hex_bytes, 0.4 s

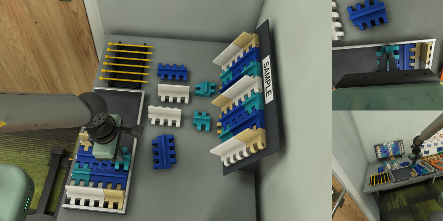R -123 814 376, 17 99 -2, -10 0 -100, 5. Base. Camera 1695, 0 84 54, 100 0 0

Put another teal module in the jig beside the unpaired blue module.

7E880487D800800800FFF800800800
